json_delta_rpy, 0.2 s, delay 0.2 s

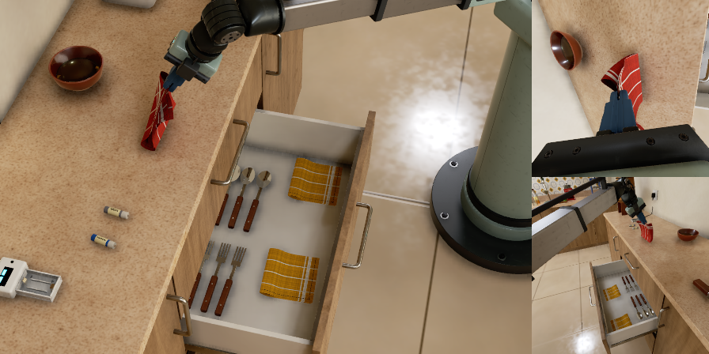R 1010 -142 570, 38 -38 -84, -59 59 -54, 2. Camera 1451 991 1770, -31 -54 -78, -86 51 -1

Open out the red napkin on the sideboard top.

{"arm": {"position": {"x": -15.1, "y": 14.7, "z": -16.5}, "rotation": {"roll": -4.1, "pitch": -4.0, "yaw": 0.1}, "grip": 0.00}}
